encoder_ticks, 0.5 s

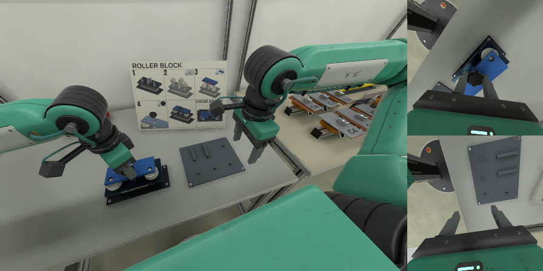R joints 127 60 -98 143 -60 90 -5, 317 -225 160, 0 0 -100, 100 -5 0, 76. L joints 98 37 -82 130 -77 96 -146, 396 104 109, 0 0 -100, 87 49 0, 35. Torso joints 530. Base. Camera 130 -30 462, 65 -25 -72, -36 -93 0
3493,2733,936,3680,1368,3076,1990,76,3160,2466,1117,3526,1168,3138,386,35,530,0,0,2048

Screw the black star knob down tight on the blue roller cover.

3492,2733,935,3681,1366,3075,1991,76,3145,2464,1131,3528,1163,3149,209,25,531,0,0,2048
